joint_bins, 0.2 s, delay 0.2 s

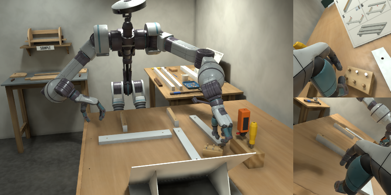R joints 45 47 -14 107 93 -88 -60, 590 -269 874, 0 14 -99, 1 99 14, 50, tips 22 22 153, 30 93 155, 6 93 154. L joints 102 32 -84 53 56 -53 45, 1018 330 869, 0 0 -100, -97 -25 0, 9, tips 24 -36 133, 26 -77 135, 8 -54 92. Torso joints 453. Base. Camera 2153 -198 1496, -94 15 -31, 16 99 -3

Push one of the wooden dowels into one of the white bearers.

128 128 128 128 128 128 128 107 128 128 128 128 128 128 128 128 128 126 126 129 124 127 131 127 18 128 128 128 128 128 128 128 128 128 128 128 128 128
